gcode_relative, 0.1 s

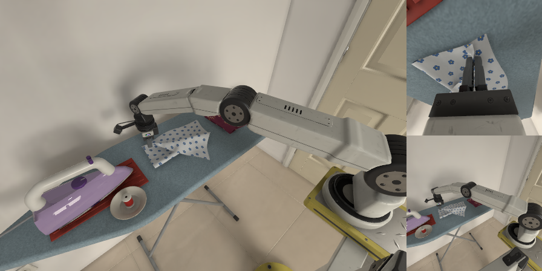R 717 247 909, 5 2 -100, 95 -31 4, 2. Camera 173 426 1452, 56 -47 -68, -65 -76 0

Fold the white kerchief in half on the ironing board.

G91 G1 X0.0 Y-0.1 Z-0.5 A0.0 B0.0 C0.0 S0.1
